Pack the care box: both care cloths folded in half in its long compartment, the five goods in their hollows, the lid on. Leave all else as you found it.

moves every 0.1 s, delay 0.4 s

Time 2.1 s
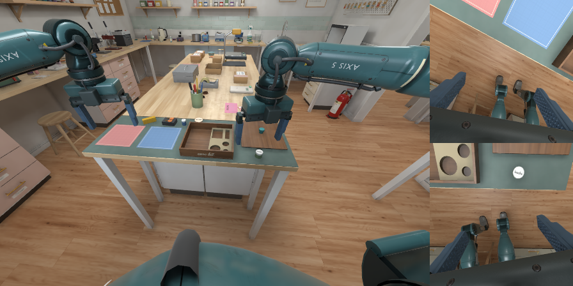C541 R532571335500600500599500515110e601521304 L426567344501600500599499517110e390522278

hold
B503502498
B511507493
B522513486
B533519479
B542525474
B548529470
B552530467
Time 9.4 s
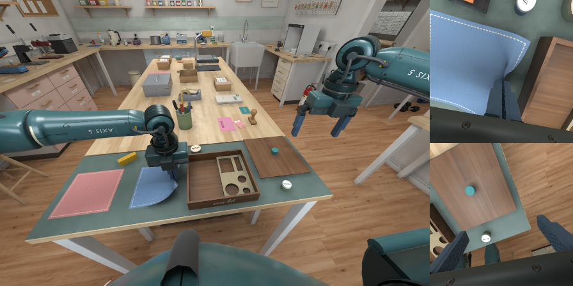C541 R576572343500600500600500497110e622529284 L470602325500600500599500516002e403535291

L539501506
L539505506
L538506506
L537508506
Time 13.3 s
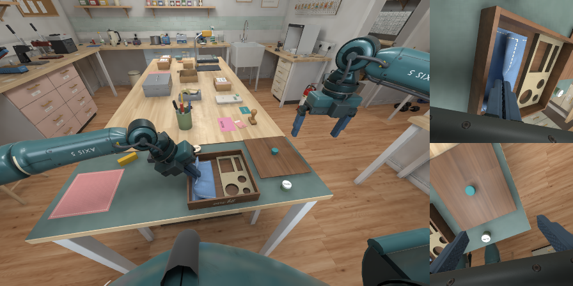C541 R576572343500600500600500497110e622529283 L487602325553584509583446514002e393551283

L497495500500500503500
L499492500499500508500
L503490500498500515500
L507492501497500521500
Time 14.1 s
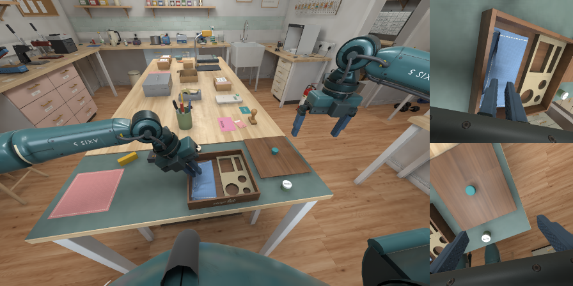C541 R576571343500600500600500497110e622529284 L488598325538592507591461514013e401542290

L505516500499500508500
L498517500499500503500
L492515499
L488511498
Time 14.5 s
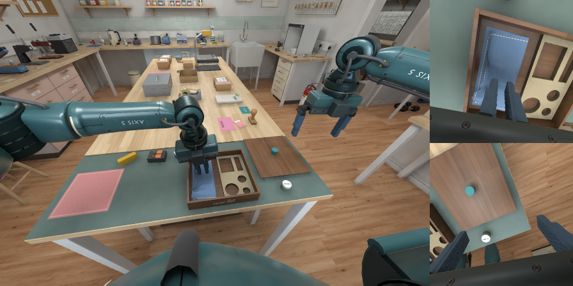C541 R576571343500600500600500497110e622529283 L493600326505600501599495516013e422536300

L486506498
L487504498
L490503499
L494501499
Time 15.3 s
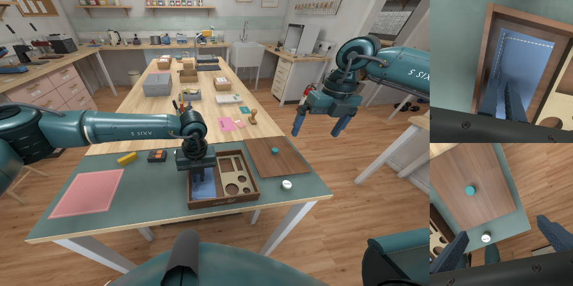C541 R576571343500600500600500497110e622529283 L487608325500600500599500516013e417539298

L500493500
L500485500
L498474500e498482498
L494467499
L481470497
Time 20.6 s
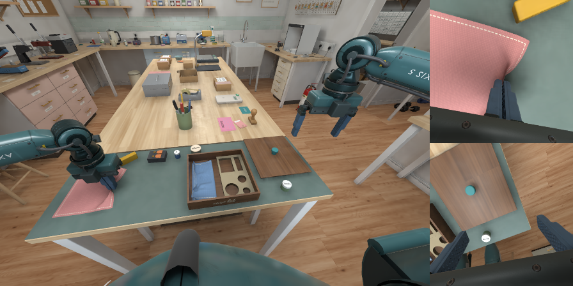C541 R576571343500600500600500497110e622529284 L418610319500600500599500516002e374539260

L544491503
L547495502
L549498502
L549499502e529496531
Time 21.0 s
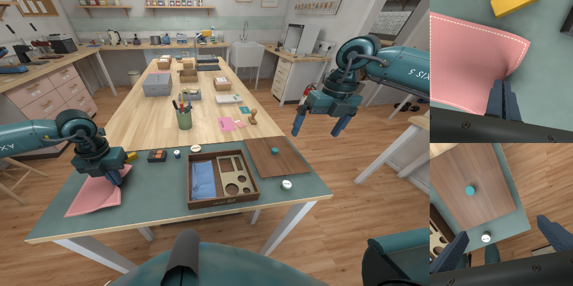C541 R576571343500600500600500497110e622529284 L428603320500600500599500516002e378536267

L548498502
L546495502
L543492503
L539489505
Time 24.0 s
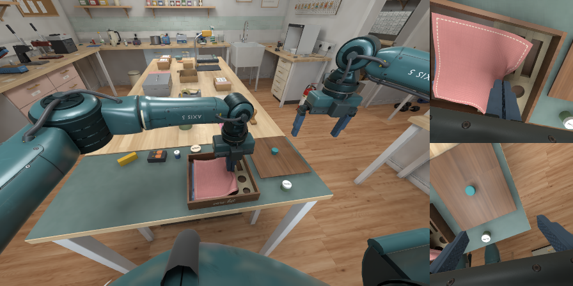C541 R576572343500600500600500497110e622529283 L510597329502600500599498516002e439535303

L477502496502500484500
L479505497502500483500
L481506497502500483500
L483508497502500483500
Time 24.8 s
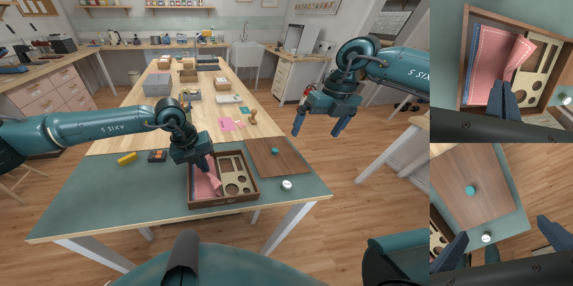C541 R576572343500600500600500497110e622529284 L491597326542590506589457514002e400546290

L498503500
hold
hold
hold
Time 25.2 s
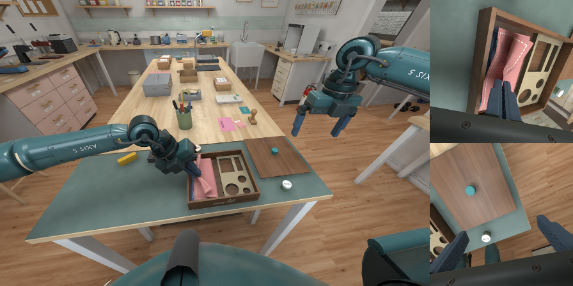C541 R576571343500600500600500497110e622529284 L487601325554584508583446513002e392552283

L500500500500500499511
hold
hold
hold
L499499500500500501500
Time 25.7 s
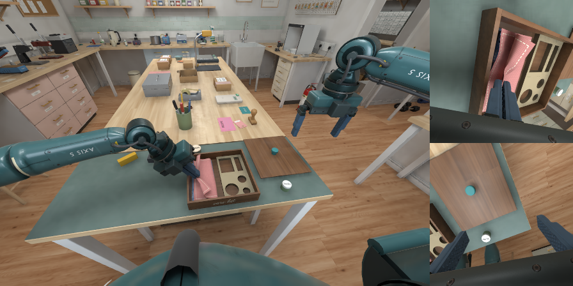C541 R576572343500600500600500497110e622529284 L487601325554584508583445513002e392552282

L498495500499500503500
L499491499498500508500
L503489500498500516500e522475520
L507492502497500523500e537468530
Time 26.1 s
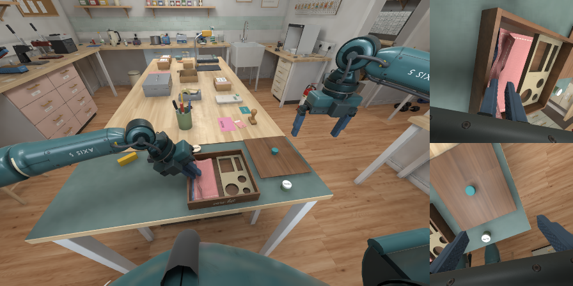C541 R576572343500600500600500497110e622529284 L487601325554583508582445513013e392552282

L512498503496500527500
L514504502496500527500
L513509502497500522500
L508514501498499514500
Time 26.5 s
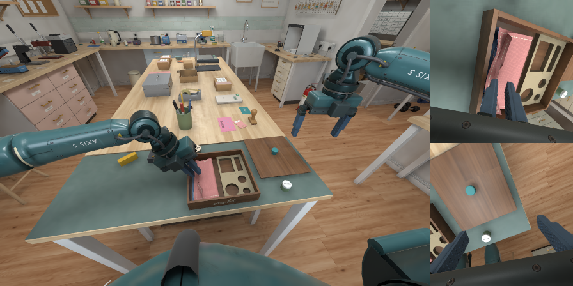C541 R576572343500600500600500497110e622530284 L487598325539592506591461514013e401543290

L500518500499500506500
L493518499
L488513499500500500500
L486508498
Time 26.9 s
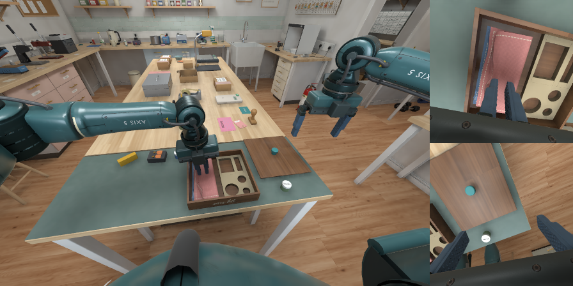C541 R576572343500600500600500497110e622529284 L493601326504600500599496516013e422537300

L488505498
L492502498
hold
L500500500
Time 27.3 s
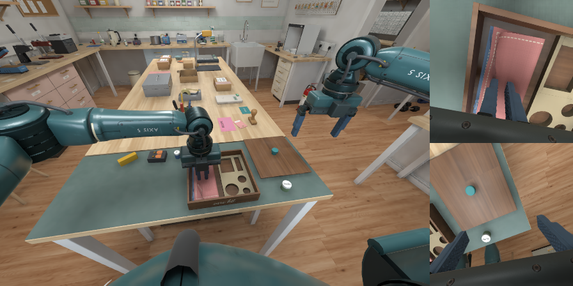C541 R576572343500600500600500497110e622529284 L489607325500600499599500516013e419539299

hold
hold
hold
L501495500
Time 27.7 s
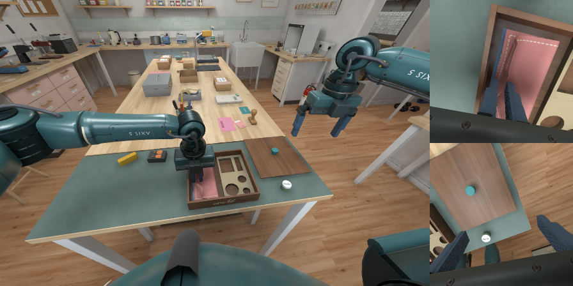C541 R576572343500600500600500497110e622529284 L486608325501600499599499516013e417540298

L503489500
L507484500
L510483499
L515487496
L519493493500500500487
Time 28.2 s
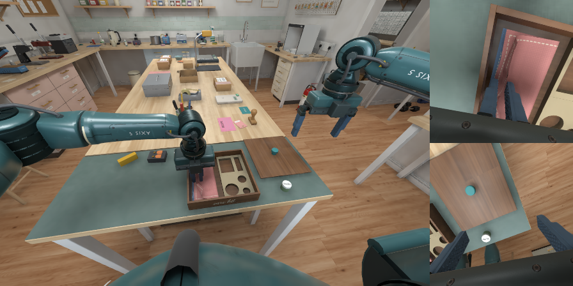C541 R576572343500600500600500497110e622529284 L487606325501600499599499516013e417539298

L517499486
L512503480
L507507480
L504510483
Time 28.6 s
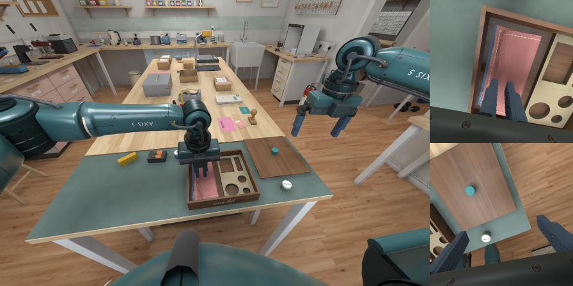C541 R576572343500600500600500497110e622529284 L492600324501600499599499516012e422536300

L500512487
L496512491
L492509494
L488506495
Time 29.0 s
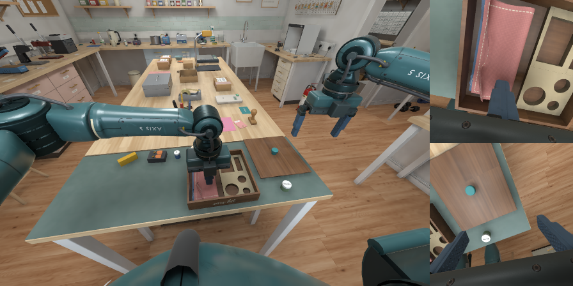C541 R576572343500600500600500497110e622529284 L497602316501600499599500516000e424537300

L488504495
L489503494
L490502495
L490501495
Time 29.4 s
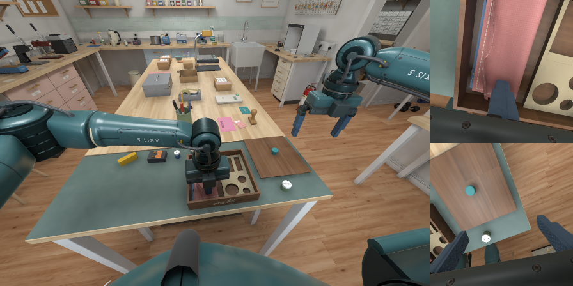C541 R576572343500600500600500497110e622529284 L495607312501600499599499516000e421539299

L492501496
L495501497
hold
hold
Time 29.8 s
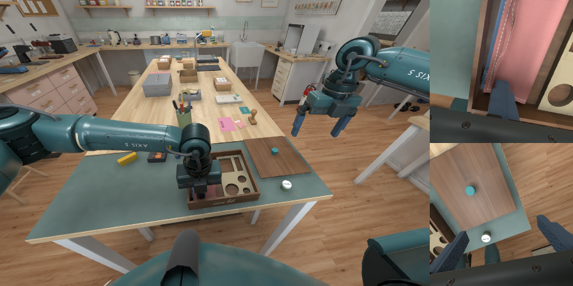C541 R576572343500600500600500497110e622529284 L490608310501600499599499516000e416539298

L500500500
hold
L500499500
L500495500
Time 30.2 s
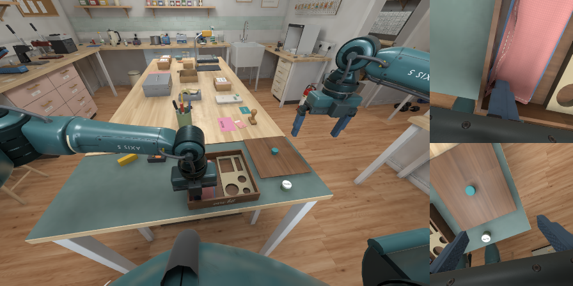C541 R576572343500600500600500497110e622529284 L488608308501600499599499516000e415539297

L501490501
L502482503e502488500
L503476507e503485500
L503476517e503486500
L502479527
L500485538
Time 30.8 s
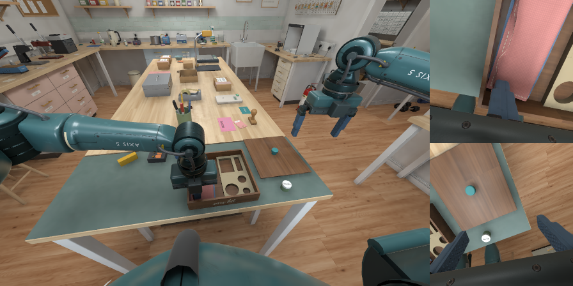C541 R576572343500600500600500497110e622529284 L488604309501600499599499516000e415536297

L498492546
L496496548
L495498546
L496499535
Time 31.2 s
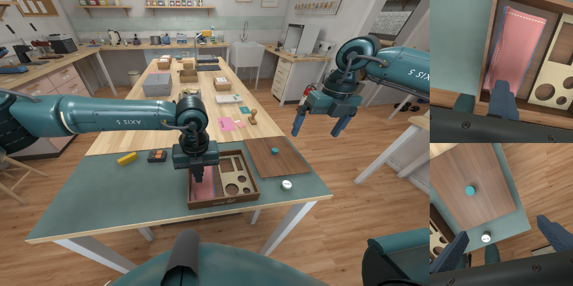C541 R576571343500600500600500497110e622529284 L489594321501600499599499516000e418532298

L498500523
L499500511
hold
hold
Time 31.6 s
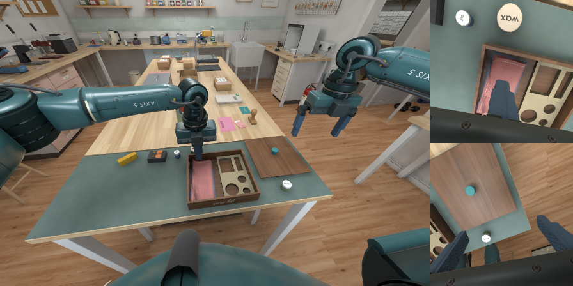C541 R576572343500600500600500497110e622529283 L487593341501600499599499516000e424533300

L500501498500494500500
L501501494500487500500
L502502488500478500500
L503502484500470500500
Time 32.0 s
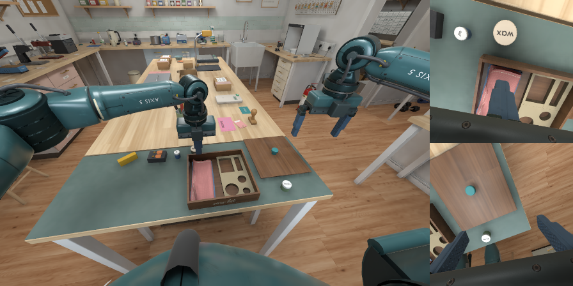C541 R576571343500600500600500497110e622529284 L487593342501600499599499515000e425534300

L504503482500466500500
L504503481500464500500
L503503480500463500500
L503503480500463500500e496493498
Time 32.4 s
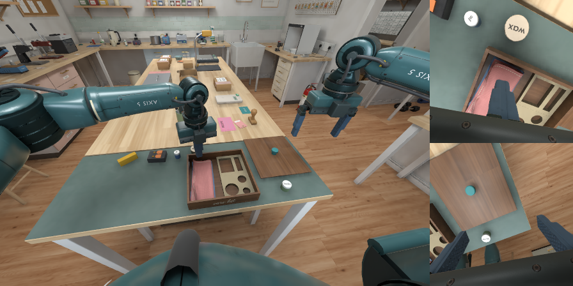C541 R576571343500600500600500497110e622529284 L488594338501600499589500546000e423533300

L504503480500462500500
L504503481500462500500
L503503482500464500500
L503503483500467500500
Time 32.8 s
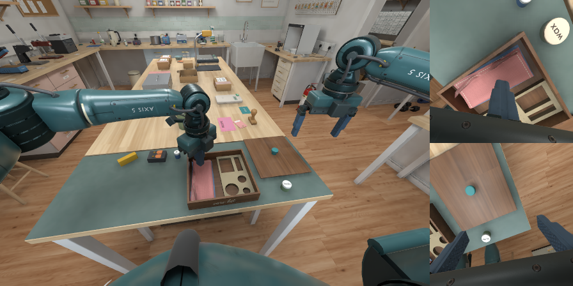C541 R576572343500600500600500497110e622529284 L490595329501600500551500586000e421531299

L503502487500475500500
L502501492500484500500
L501500496500492500500
L500500499
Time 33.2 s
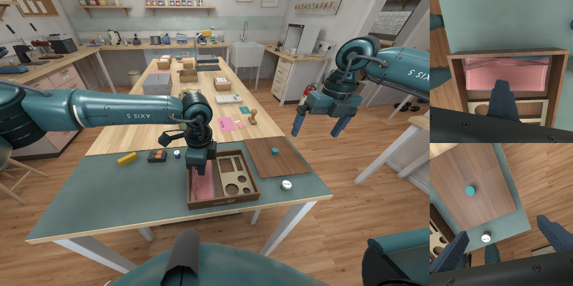C541 R576572343500600500600500497110e622529284 L491597320500600500494500600000e420530298

hold
hold
L501503494
L502506488
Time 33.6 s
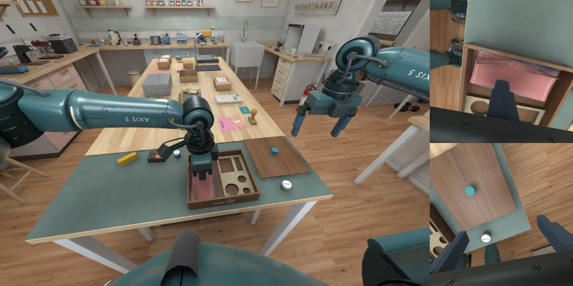C541 R576572343500600500600500497110e622529284 L492597318500600500484500599000e420529298

L501509482
L500511480
L496511483
L492510488
L489506493
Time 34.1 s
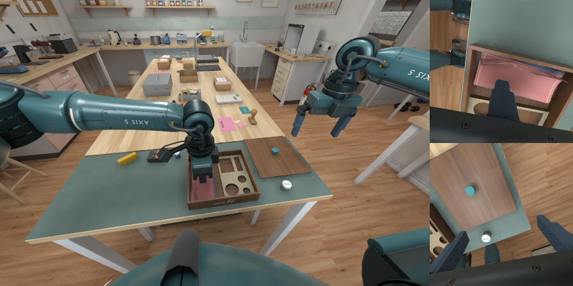C541 R576572343500600500600500497110e622529284 L492599314500600500484500599000e420530298

L488503496
L490503498499501500500
L493505499
L496508499500500500500
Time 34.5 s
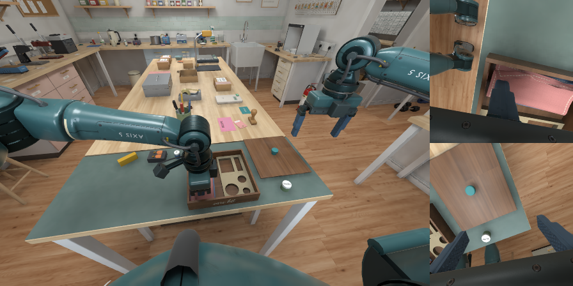C541 R576572343500600500600500497110e622529284 L490603308500600500484500599000e416532297

L499510500
L500508500
L500506501
hold
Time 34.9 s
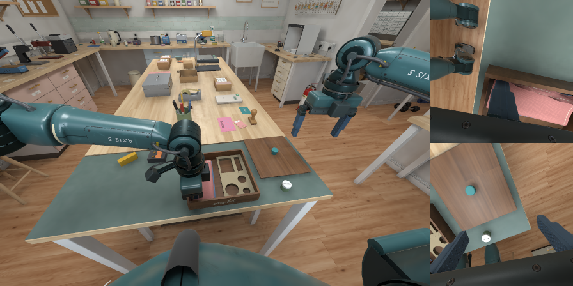C541 R576572343500600500600500497110e622529284 L486605307501600499485501599000e413533296

hold
hold
L501496500
L502490501
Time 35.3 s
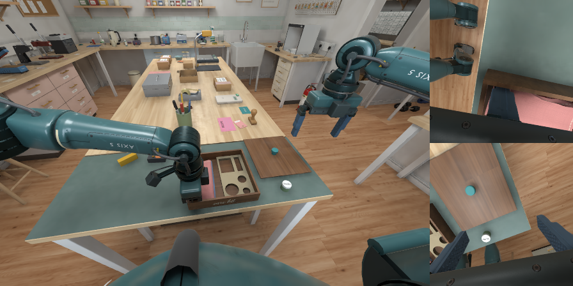C541 R576572343500600500600500497110e622529284 L486608307501600499484501599000e413534296

L502480504e502487499
L500472507e499482497
L492471513500501500500
L481477521
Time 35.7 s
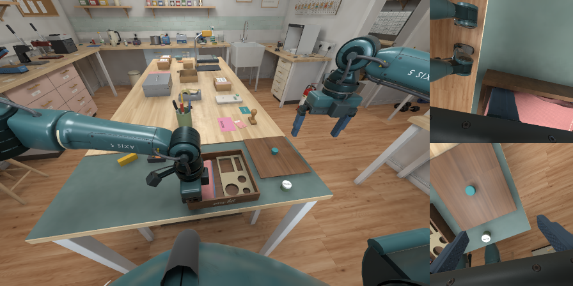C541 R576572343500600500600500497110e622529284 L486607307501600499484501599000e414533296

L469486532500502500500
L460495540500503500540
L457499543499503500540
L456500543500504500540
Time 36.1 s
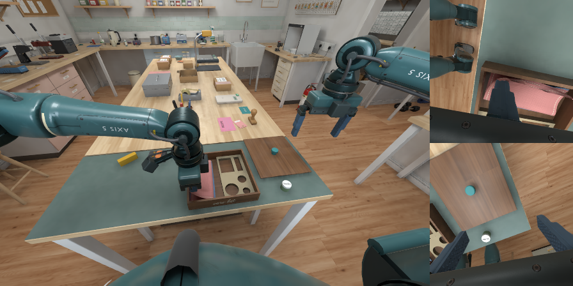C541 R576572343500600500600500497110e622529284 L482595314501600500485501599000e410527294

L456501543500504500540
L457502542500503500539
L463506538
L469510532501501501500
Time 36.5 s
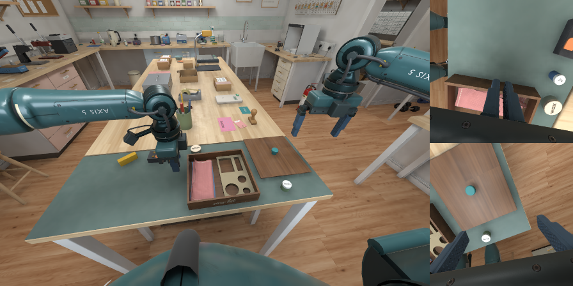C541 R576571343500600500600500497110e622529284 L467593330501600499489501599016e402530290

L479511522501501501500
L488509513
L495505506
hold
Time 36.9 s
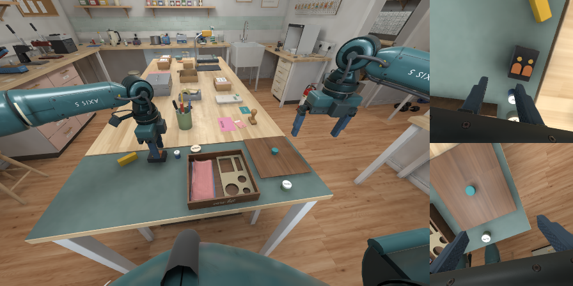C541 R576571343500600500600500497110e622529283 L447596349501600499493501600057e401533290

hold
hold
hold
hold
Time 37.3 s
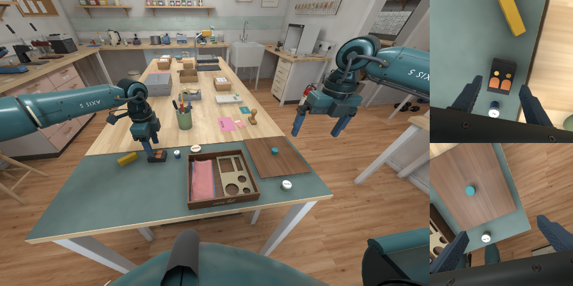C541 R576572343500600500600500497110e622529284 L444598352501600499494501600060e402535290

L501506500
L502512501
L502519501
L501521500500499500500
L501516500e502503501
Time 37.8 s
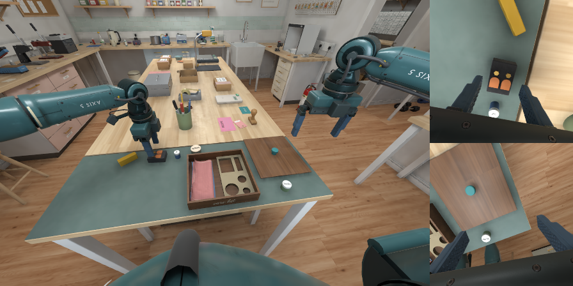C541 R576572343500600500600500497110e622529284 L444599352501600500494500600060e402535290

L500509500e502502502
L500503501e501501501
hold
hold
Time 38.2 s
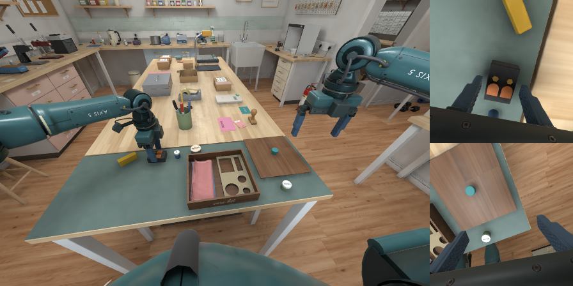C541 R576571343500600500600500497110e622529284 L445607352501600500493500600060e403537291

L500500500500500500460
L500500500500500500460
L500500500500500500460
L500500500500500500460
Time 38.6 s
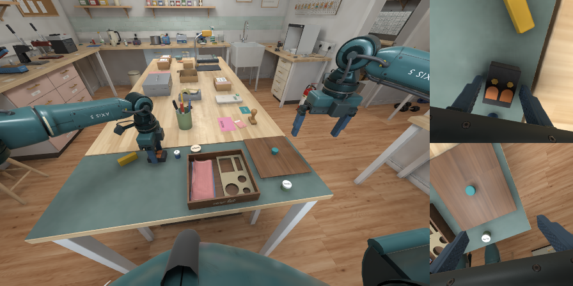C541 R576571343500600500600500497110e622529284 L445608352501600499493501600060e403538291

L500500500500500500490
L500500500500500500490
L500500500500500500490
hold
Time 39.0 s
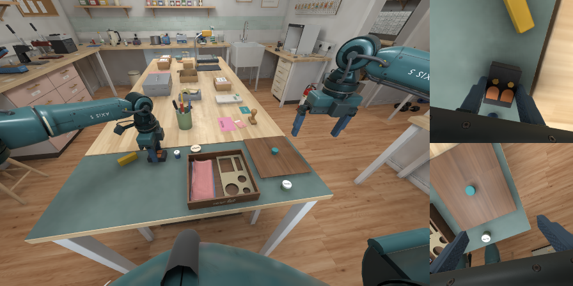C541 R576571343500600500600500497110e622529284 L445608353501600499493501600045e403538291

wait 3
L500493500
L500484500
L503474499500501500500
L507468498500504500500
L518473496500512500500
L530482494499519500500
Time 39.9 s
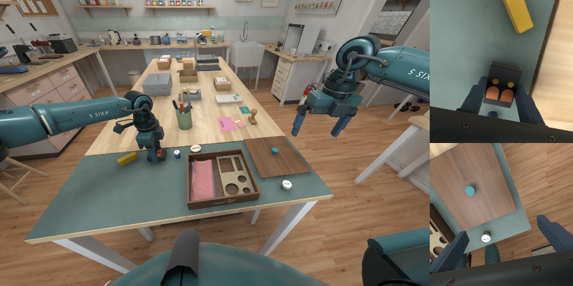C541 R576571343500600500600500497110e622529284 L445603352501600500493500600045e403537291

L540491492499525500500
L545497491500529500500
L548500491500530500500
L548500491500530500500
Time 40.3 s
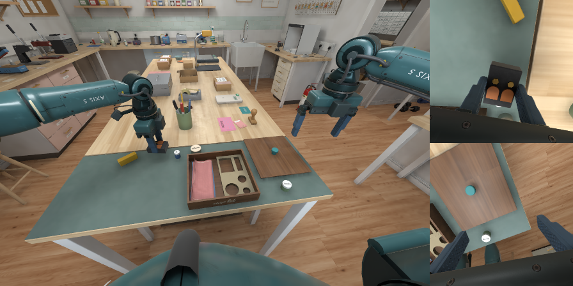C541 R576571343500600500600500497110e622529284 L455593351501600499515501599045e406532292

L548500490500530499500
L547499490500530499500
L547499491500530500500
L548500491500530500500
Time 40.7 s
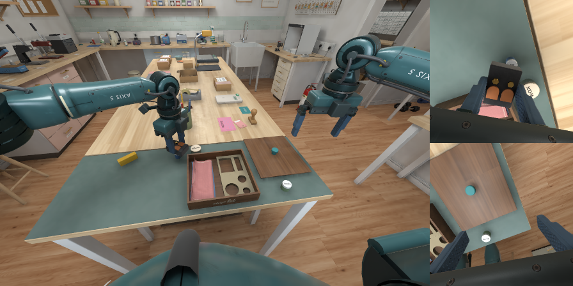C541 R576571343500600500600500497110e622529284 L473592347500600499553501585045e417532298

L547500491500530499500
L544501491501529499500
L536506493501523500500
L526511495500516500500
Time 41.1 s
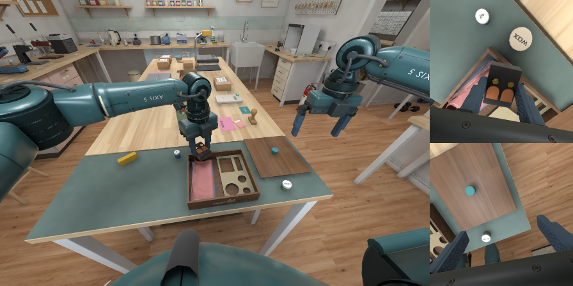C541 R576571343500600500600500497110e622529284 L494592343500600499585500552045e432533302

L514514498500509500500
L504514501
L500510502
L499506502500500499500
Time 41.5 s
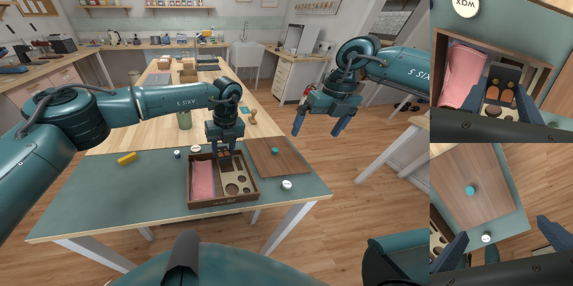C541 R576571343500600500600500497110e622529284 L510595339500600499598500519045e445535303

hold
L499500500500500500500
hold
hold
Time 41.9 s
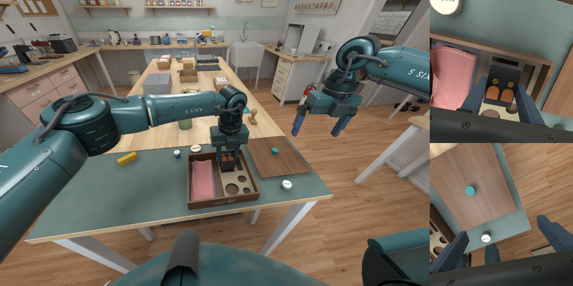C541 R576571343500600500600500497110e622529284 L512599340501600499599499516045e446538303

L501502499
L502504498
L501506498
L500506500
L499506501
